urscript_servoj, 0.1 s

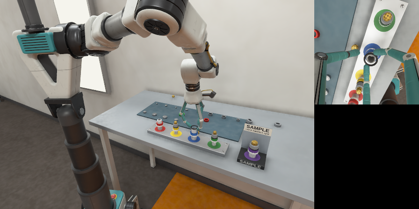R joints 71 135 -109 117 -95 46 18, 99 -580 92, 13 -8 -99, -80 58 -15, 37, tips 0 -25 199, 22 12 199, -22 12 200. Torso joints 507. Base. Camera -649 -550 561, 89 18 -42, 16 -98 -8
servoj([1.2345, 2.3542, -1.9099, 2.0432, -1.6574, 0.8012, 0.3103])
rq_move(201)
set_thumb([0.000, -0.025, 0.199])
set_index([0.022, 0.012, 0.199])
set_middle([-0.022, 0.012, 0.200])
set_torso([0.507])
set_base([0.000, 0.000, 0.0000])

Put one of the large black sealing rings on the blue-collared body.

servoj([1.2362, 2.3507, -1.9169, 2.0416, -1.6622, 0.7960, 0.3137])
rq_move(223)
set_thumb([0.000, -0.024, 0.199])
set_index([0.017, 0.012, 0.199])
set_middle([-0.018, 0.011, 0.199])
set_base([0.000, 0.000, 0.0002])
